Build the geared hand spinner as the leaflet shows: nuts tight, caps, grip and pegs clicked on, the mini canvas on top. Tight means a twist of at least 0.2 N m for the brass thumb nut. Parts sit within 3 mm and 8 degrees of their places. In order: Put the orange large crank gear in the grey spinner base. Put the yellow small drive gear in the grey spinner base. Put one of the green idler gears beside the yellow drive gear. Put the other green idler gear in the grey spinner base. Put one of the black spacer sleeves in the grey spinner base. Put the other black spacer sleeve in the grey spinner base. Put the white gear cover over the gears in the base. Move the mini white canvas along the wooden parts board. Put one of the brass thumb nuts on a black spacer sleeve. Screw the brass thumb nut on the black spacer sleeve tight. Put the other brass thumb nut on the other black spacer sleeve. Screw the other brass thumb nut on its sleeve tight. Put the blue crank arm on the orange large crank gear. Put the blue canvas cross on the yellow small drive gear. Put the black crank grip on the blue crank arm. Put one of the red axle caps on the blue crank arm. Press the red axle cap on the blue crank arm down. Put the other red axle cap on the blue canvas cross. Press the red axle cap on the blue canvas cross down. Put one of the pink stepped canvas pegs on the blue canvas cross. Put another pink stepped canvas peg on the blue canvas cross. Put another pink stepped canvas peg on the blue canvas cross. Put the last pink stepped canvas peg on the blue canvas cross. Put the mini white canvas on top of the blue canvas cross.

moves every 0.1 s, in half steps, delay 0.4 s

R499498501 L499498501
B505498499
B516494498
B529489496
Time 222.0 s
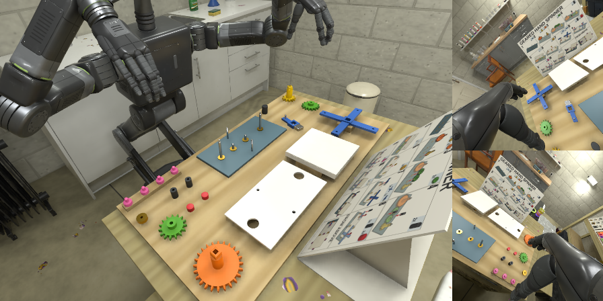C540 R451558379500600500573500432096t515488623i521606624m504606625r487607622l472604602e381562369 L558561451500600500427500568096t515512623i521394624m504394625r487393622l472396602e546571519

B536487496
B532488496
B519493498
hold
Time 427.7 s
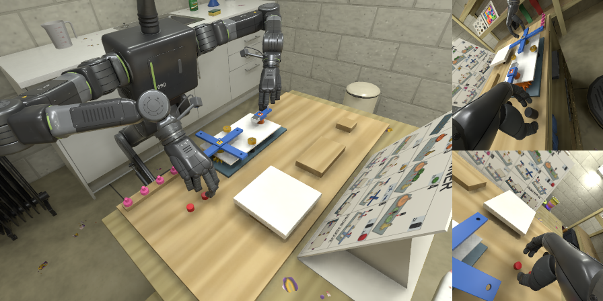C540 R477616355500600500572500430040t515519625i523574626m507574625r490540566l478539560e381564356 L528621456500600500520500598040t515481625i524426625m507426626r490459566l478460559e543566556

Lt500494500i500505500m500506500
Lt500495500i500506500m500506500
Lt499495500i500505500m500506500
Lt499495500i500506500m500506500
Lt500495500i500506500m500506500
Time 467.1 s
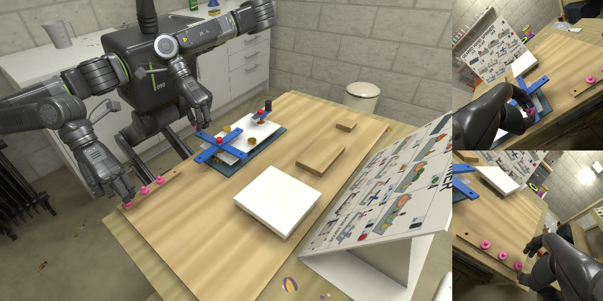C540 R428613351500600500572500431040t515520624i524574625m506574625r490540566l479539559e334576382 L472604405500600499428500570013t515467624i524439625m506439624r490457556l478458551e524544460

Lt502479492i498511496m499509496
hold
hold
R500518503
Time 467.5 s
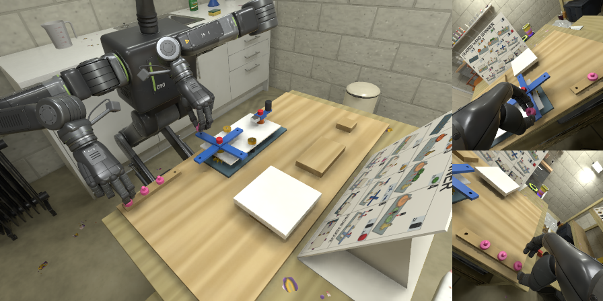C540 R428613351500600500572500431040t515520624i524574625m506574625r490540566l479539559e333576382 L473604405500600500428500570013t515466624i523439625m506439624r490457556l478458551e524545460

R500538503
R500546503
R500536500
R501520501
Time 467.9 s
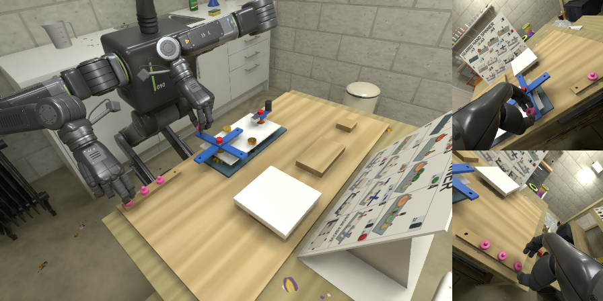C540 R428614351500600500572500431040t515520624i524574625m506574625r490540566l479539559e333576382 L473604405500600500428500570012t515466624i523438625m505439624r490457556l478458551e524545460

hold
hold
hold
Rt500504500i500497500m500498500
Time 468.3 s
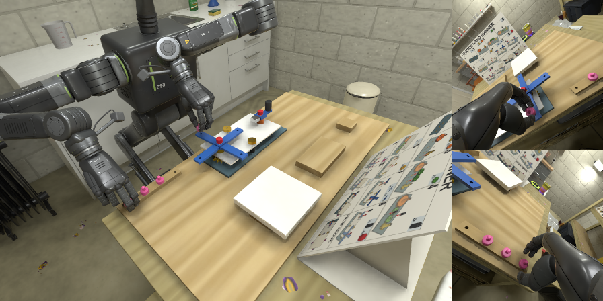C540 R428621351500600500572500431040t515520624i524574625m506574625r490540566l479539559e333576382 L473604405500600500428500570012t515466624i523438625m505439624r490457556l478458551e524545460

Rt500509500i500492500m500492500
Rt500513500i500488500m500489500
Ri500490500m500489500
Rt500509498i499495499m500496499l500500499
Rt502521492i498490496m500491496r500500497l500500498
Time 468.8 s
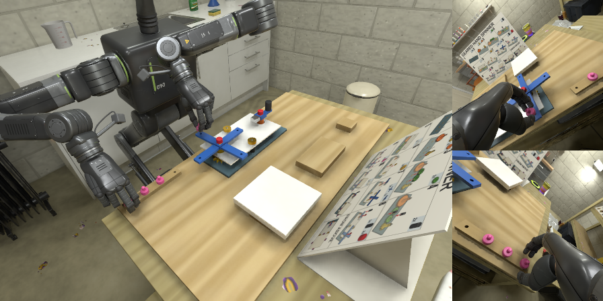C540 R428622351500600500572500431033t515523624i524571625m506571625r490540566l479539559e333576382 L473604405500600500428500570012t515466624i523438625m505439624r490457556l478458551e524545460

Rt503530486i498486494m500487493l501500497
Rt503527488i498487495m499488494r500500497
Rt503530485i498485494m499485493r500500497l501501497
Rt503531485i497484494
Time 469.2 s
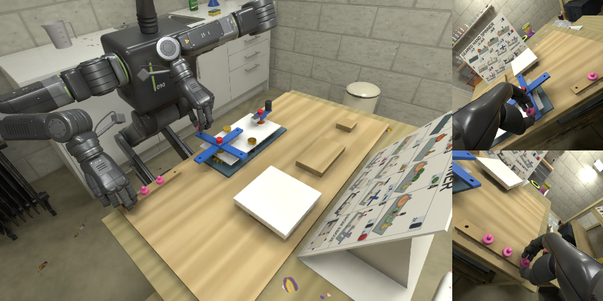C540 R428622351500600500572500431014t516533624i523562625m506563624r490540565l479539559e333576382 L473604405500600500428500570012t515466624i523438625m505439624r490457556l478458551e524545460

Rt503529486i498485494r500500497l500500498
Rt503527487m500486493r500501497l500500498
R500496500t502524489i498487495m500488494l500500498
R500492500t502522491i498489496m500488495r500501497l500501498
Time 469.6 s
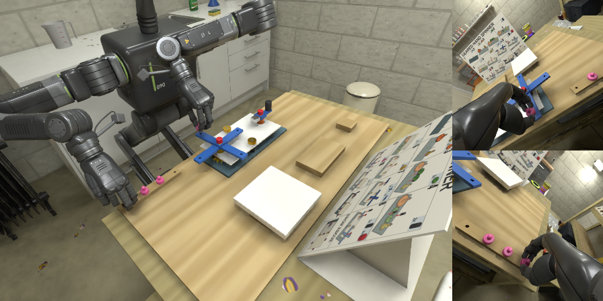C540 R428622351500600500572500431012t516535623i523561624m506562624r490540561l479540555e333576382 L472604405500600500428500570012t515466624i523438625m505439624r490457556l478458551e524545460

R501488501t501519493i498491497m499490496
R501484501t500513496i499494498m499493497r500501498l500501499
R501484501t501516494i499492497m499492496l500501499
R501482501t501513495i499494498m500493497r500501499
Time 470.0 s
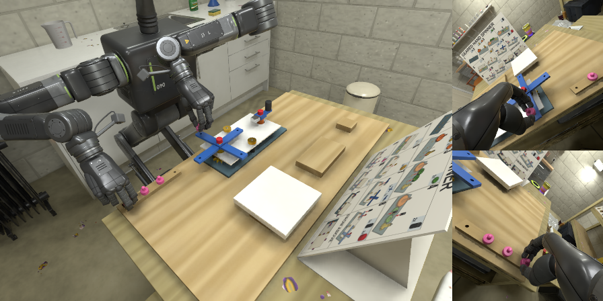C540 R428621351500600500572500431012t516535623i524561624m506562624r490541558l479540553e333576382 L473604405500600500428500570012t515466624i523438625m505439624r490457556l478458551e524545460

R504472504t501515495r500502499
R511456506t501517494i498493498m500491496
R531446508t501520492i498492497m500489495
R558446512
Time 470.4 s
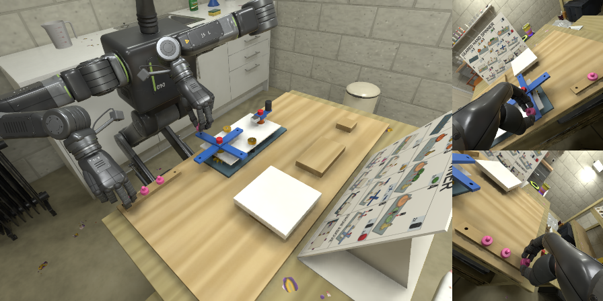C540 R428619351500600500572500431012t516534623i524560624m505563624r490542556l478541551e333576382 L473604405500600500428500570012t515466624i523438625m505439624r490457556l478458551e524545460

R584454518t501521492i499491497m500487495
R598466521t501522491
R602476522e593454437 Le500500497
R601482523t501521492e597452444 Le500500497
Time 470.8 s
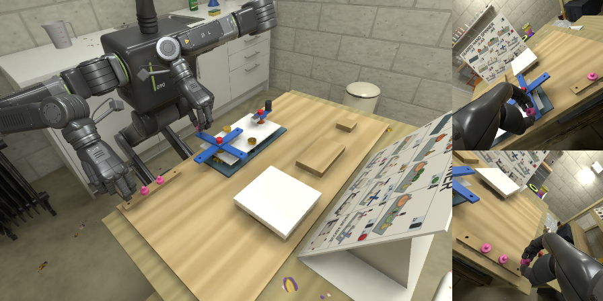C540 R433610352500600500572500431011t516535623i523559624m505563624r490543556l478541551e338574377 L472604405500600500428500570012t515466624i523438625m505439624r490457556l478458551e524545460

R601482529t501519493e600452450 L500498503
R599484530t501518494i498492498m500488495e604460460
R598482535t501517494i498493498m500489496e604464468
R598482538t501516494m500491496e606464475
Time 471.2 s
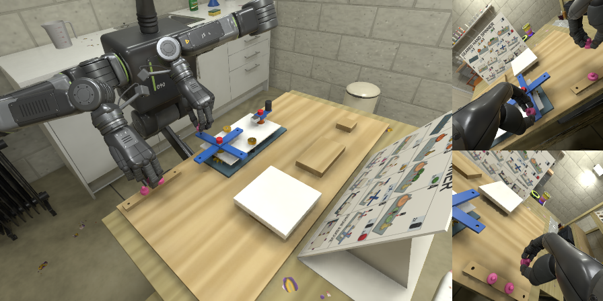C540 R452605355500600500572500431011t515535623i524560624m506563625r490543556l478541551e356565365 L473604405500600500428500570012t515466624i523438625m505439624r490457556l478458551e524544460

R594482542t500515495i499494498
R594482545t500513496m500492496
R592484549i499495498
R591486550t500513496
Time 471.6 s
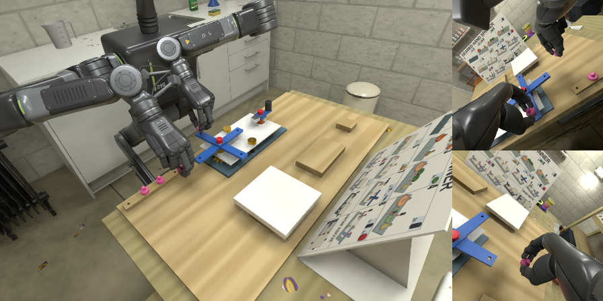C540 R470603361499600500572500431012t515534624i523560625m506562625r490543556l478541551e376558358 L473604405500600500428500570012t515466624i523438625m505439624r490457556l478458551e524545460

R589490552500500497500m500493497
R587496552e598482515
R572508543t501514495m500492497
R548522531
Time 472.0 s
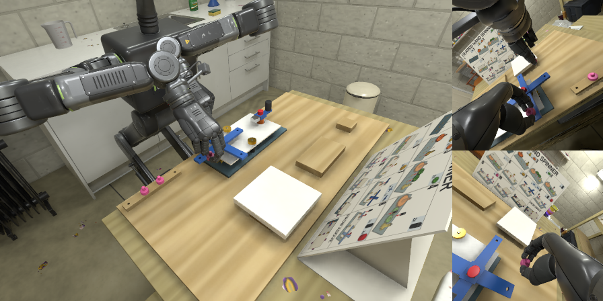C540 R488600370499600500572500431013t515534624i524560625m506562624r490543556l478541551e397552357 L473604405500600500428500570012t515466624i523438625m505439624r490457556l478458551e524545460

R523528514t501516494i499494498m500491496
Rt501516494i499493498
Rt501517494m500490496
hold
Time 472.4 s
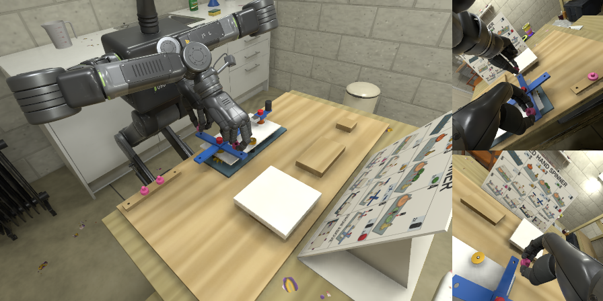C540 R502601377500600500572500431013t515534624i524560625m505562625r490543556l478541551e412551360 L473604405500600500428500570012t515466624i523438625m505439624r490457556l478458551e524545460

hold
R501498504
Rt501516495
hold
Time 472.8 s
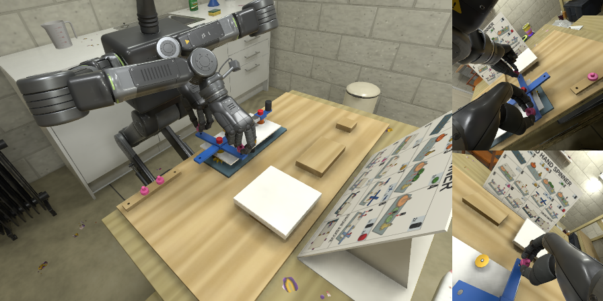C540 R503604378500600500572500431012t515534623i524560625m505563625r490543556l478541551e413552359 L473604405500600500428500570012t515466624i523438625m505439624r490457556l478458551e524545460

hold
R500500506499500501500t501515495i498494498m500491496 L500502503
R500504506t501514495 L501506501501500499500
R500508506t501513495 L500508503i498512495m500510495
R500510503i499495498m500492496 L500506503
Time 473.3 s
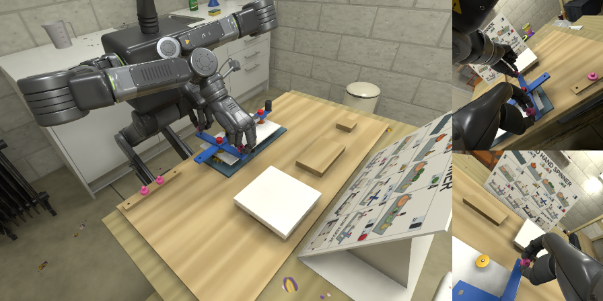C540 R503604378501600500572500431012t515534624i524560625m505563625r490543556l478541551e414552359 L473604405500600500428500570012t515466624i523438625m505439624r490457556l478458551e524545460

R500508503 L500504503
R500504503t502516495i499493498m500491496 Lt502478492i498513496
R500502503t502519493i499492497m500489495 L500502503t502477491m500511495
R500502503t502520492i498491497 L500502503
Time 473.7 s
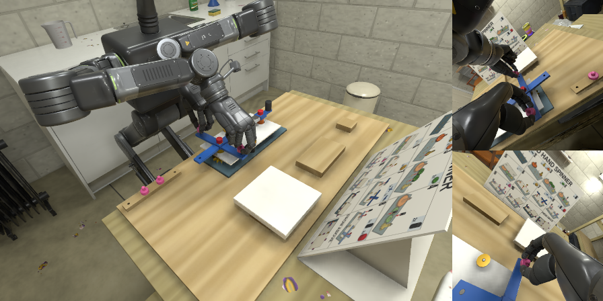C540 R503605378500600500572500431013t515534624i523560625m505562624r490543556l478541551e414552359 L473606405500600501428500570012t515466624i523439624m505439624r490457556l478458551e523546459

R500502503 Lt502478491m500510495
R500502503t501519493 L500502503
Rt501516495i499493498m501490496 Lt502480493i498512496m500509496
Rt501517494i499492497
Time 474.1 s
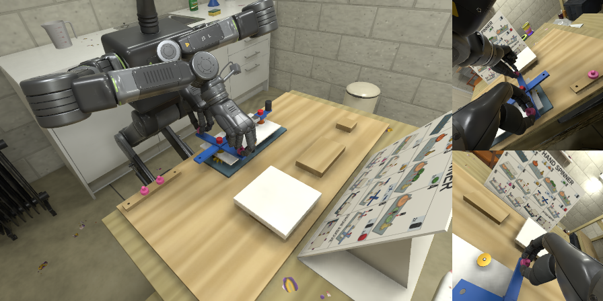C540 R503606378500600499572500431012t515534623i524560624m505562624r490543556l478541551e414553359 L473606405500600501428500570012t515466624i523439625m506439624r490457556l478458551e523546459

Rt501519493i498491497m500489495 Lt501481493
Rt502521492m500488495 Li499511496
Ri498491497 Lt501482493m500508496
Rm500488495 Lt502482494
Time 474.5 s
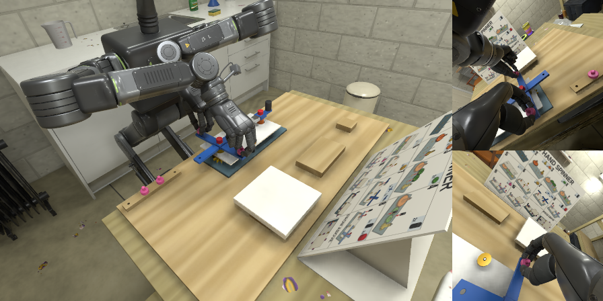C540 R503607378500600499572500431012t515534624i524560625m506562624r490543556l478541551e414553359 L473607405500600501428500570012t515466624i523439625m506439624r490457556l478458551e523546459

hold
Lt502481493m500509496
hold
R500500503t503530486i498486494m499484492 Lt504470487i497516494m500514494
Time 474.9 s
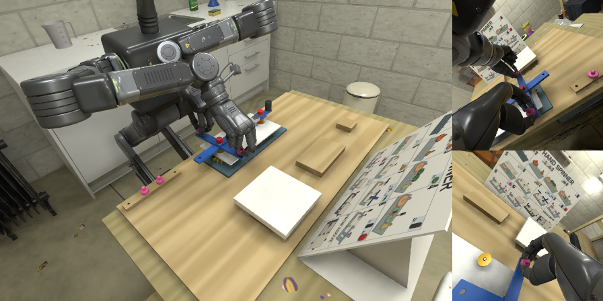C540 R503607378500600499572500431012t515534624i523560625m506562624r490543556l478541551e414553359 L473607405500600501428500570012t515466624i524439625m506439624r490457556l478458551e523546459

Rt504534483i497484493m499482491 Lt505466483i496518492m499516492
Rt504535482i497483493m499480490 Lt505465483i496520492m499517492
R501500504t504534483 Lm499518491
hold
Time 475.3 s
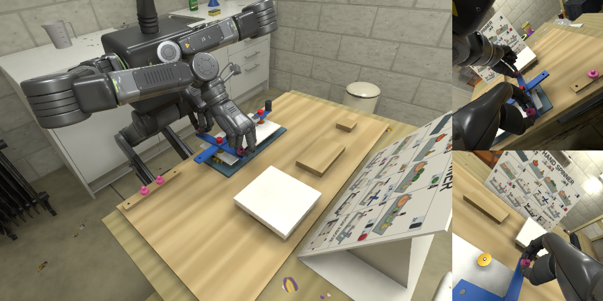C540 R503607378500600499572500431012t515534623i524559625m506562624r490543556l478541551e415553359 L473607405501600501428500570012t515467624i524439625m506439624r490457556l478458551e523546459

R499500504t504533484i496486494 Lt505467484m499517491
Rt504531485i496487495m500481491 Lt504469486i497518492m499516492
R497500500t504530486i496488495m500482491 Lt504471487i497517493m499515493
Rt504528487 Lt504472488
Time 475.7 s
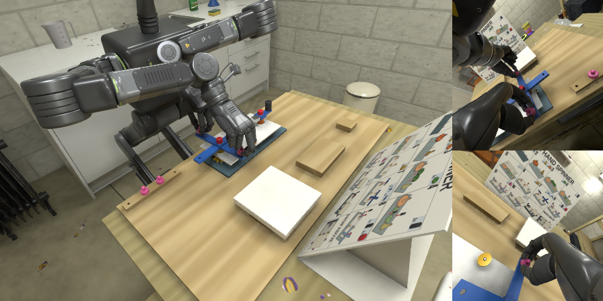C540 R503607379500600499572500431010t515535623i525558624m506563624r490543556l478541551e415553359 L473607405501600501428500570012t515466624i524439625m506439624r490457556l478458551e523546459

R500500500t504527488i497488495m498484492 Li496516494m499514494
R501502501t504526489 L500502503t504473489i497515494
R500506503i497489495 L500508503t504474489m500513494
R500512503i497489496 L500512503
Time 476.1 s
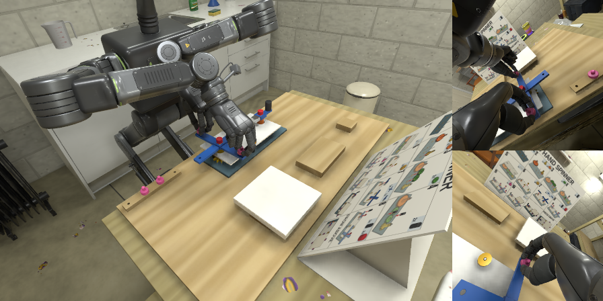C540 R503607378500600499572500431011t515535623i524558624m507563625r490543556l478541551e414553359 L473607405500600501428500570011t514466624i524440625m506439624r490457556l478458551e523546459

R499516501 L500516503t504475490
R499520501t504528487i498487495m500483492 L501518501
R499522501 L500520503501500501500e500506497
R499520501t504529487i497486494 L499518501e496502496
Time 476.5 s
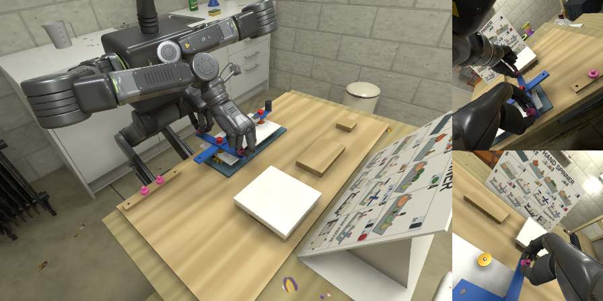C540 R503607378500600499572499431011t515535623i524559624m506562624r490543556l478541551e415553359 L473607405501600500428500570012t515466624i524440625m506439624r490457556l478458551e524547459

Rt503528488i497487495 Le499506496
R500512500t503529487m499485494 L500512503t503471488i497512496m499512495
R499502499 L501500504
R499496499500500503500 L501494504
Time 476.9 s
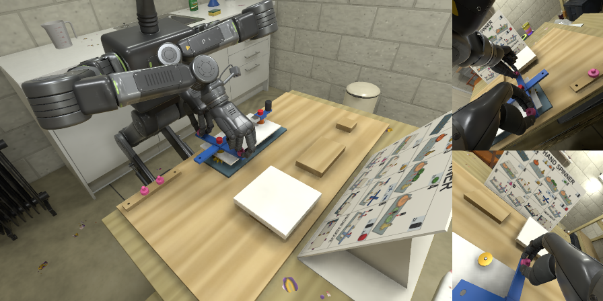C540 R503608379501600499572499431011t516535623i524559624m506563624r490543556l478541551e415554359 L473608405501600500428501569012t515467624i524440624m507440624r490457556l478458551e523547459

hold
R500496503 Lt504473489i497513495
hold
Rt503524490i497489496m500487494 Lt504475489m499512494
